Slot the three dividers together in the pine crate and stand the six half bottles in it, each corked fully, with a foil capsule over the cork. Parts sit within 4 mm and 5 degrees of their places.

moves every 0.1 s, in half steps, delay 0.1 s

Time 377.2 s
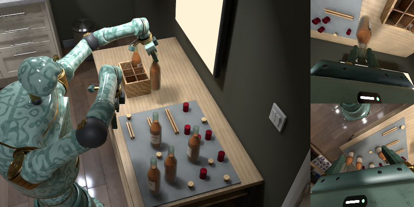C544 R455745489501600498497502600110e447687416 L495751598532594508469503595029e412732608

L414476576
L412476578
L415476582
L420478585
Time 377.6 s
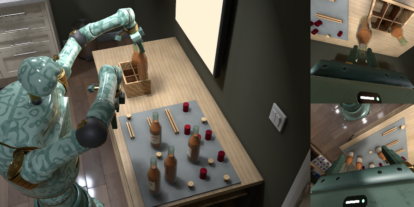C544 R455745489501600498497502600110e447687416 L477748615532594507470503595029e394731613

L426482588
L431486591
L437490590
L448496586
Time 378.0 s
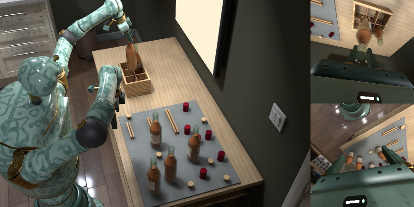C544 R455745489501600498497502600110e447687416 L462745634532594507470503595029e382731614

L463502578
L478514559
L488522537
L493524516
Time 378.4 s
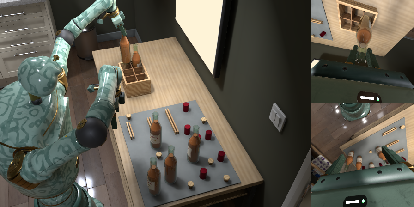C544 R455745489501600498497502600110e447687416 L453747650533594508470503595029e379731614

L496520503
hold
L499500496
hold
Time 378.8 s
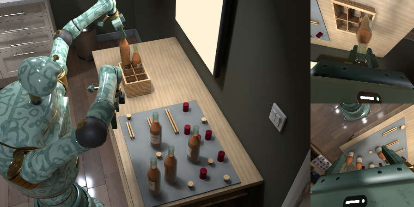C544 R455745489501600498497502600110e447687416 L453752653533594508469503595029e377731614

hold
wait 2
L499492496
hold
hold
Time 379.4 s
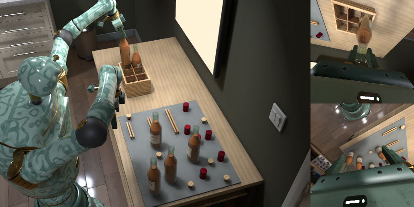C544 R455745489501600498497502600110e447687416 L453752653532594508469503595029e377731614

hold
L496500499
L496506501
L496512501e494510501
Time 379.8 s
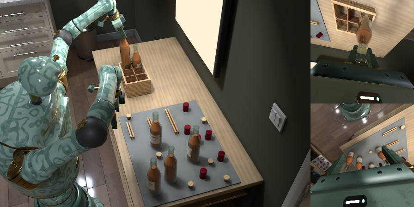C544 R455745489501600498497502600110e447687416 L453752653533594508469503595029e377731614

L496512501
L498512498
L497516496
L495526497
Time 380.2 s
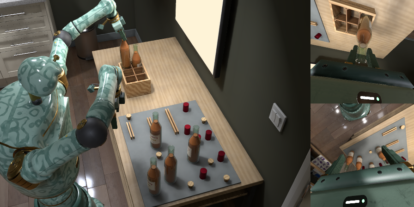C544 R455745489501600498497502600110e447687416 L453756653533594508469503595029e376733614

L496536499
L496544499
L497548496
L498550498
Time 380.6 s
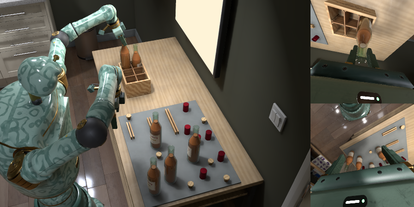C544 R455745489501600498497502600110e447687416 L452766653533594508469503595029e373733613

L498548498
L497542496
L499534496
L499524496
